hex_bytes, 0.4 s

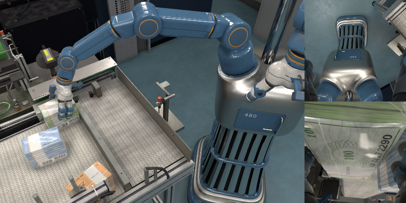R -391 815 750, -37 91 -21, 58 5 -81, 100, tips 0 -62 116, 15 60 117, -15 60 117. L 296 479 448, 0 100 0, -98 0 21, 115, tips 0 72 116, 15 -71 117, -15 -71 117. Camera 1776, -1 73 68, 100 2 0

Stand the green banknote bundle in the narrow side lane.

83680386C80080080020E800800800800800800800800800800800800800800800000800800800800800800800800800
